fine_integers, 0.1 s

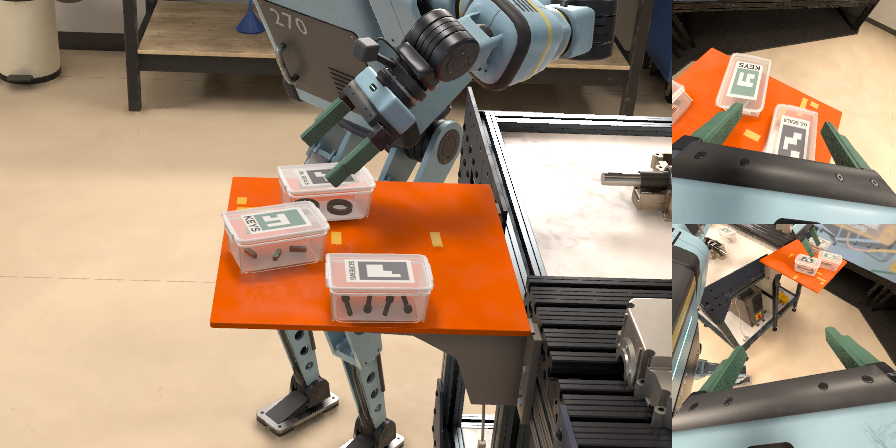R 340 -34 1205, 15 80 -58, 96 1 26, 110. L 563 489 1089, 64 -36 -67, -49 -87 0, 110. Camera 1504 1403 1724, -63 -60 -49, -70 71 4
33986,-3359,120466,-16056,-18492,-10891,11000,56288,48920,108865,26137,-6763,11522,11000

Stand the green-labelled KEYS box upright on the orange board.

34062,-3352,120438,-16056,-18490,-10881,11000,60063,50988,109965,26358,-6328,11620,11000
